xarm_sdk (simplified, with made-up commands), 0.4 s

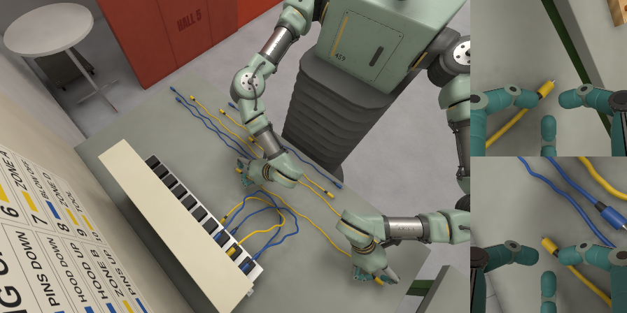R 493 -83 39, 10 -66 -74, -12 73 -67, 24, tips 0 -21 132, 18 10 133, -17 10 133. L 461 454 38, 0 67 -74, 0 74 67, 26, tips 0 21 133, 18 -11 133, -18 -11 133. Base. Camera 760 177 839, -31 -36 -88, -71 70 -3
right.set_servo_cartesian([493.4, -83.5, 39.4, -138.0, -0.1, -171.1])
right.set_gripper_position(146)
right.move_thumb(0.0, -20.7, 132.5)
right.move_index(17.7, 10.1, 132.7)
right.move_middle(-17.0, 9.8, 132.7)
left.set_servo_cartesian([461.2, 453.8, 38.3, 137.7, -0.1, -179.8])
left.set_gripper_position(155)
left.move_thumb(0.0, 20.9, 132.7)
left.move_index(18.1, -10.5, 132.9)
left.move_middle(-18.2, -10.5, 133.1)
base.move(0.0, 0.0, 0.0)

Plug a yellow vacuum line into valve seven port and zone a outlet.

right.set_servo_cartesian([498.0, -94.1, 5.9, -138.1, -0.1, -170.4])
right.set_gripper_position(150)
right.move_thumb(0.0, -21.0, 132.8)
right.move_index(18.1, 10.4, 132.9)
right.move_middle(-17.3, 10.1, 132.9)
left.set_servo_cartesian([460.5, 463.6, 3.7, 138.0, 0.1, -180.1])
left.move_thumb(0.0, 20.5, 133.3)
left.move_index(18.1, -10.6, 132.9)
left.move_middle(-18.2, -10.6, 133.0)
base.move(-0.2, 0.0, 0.0)
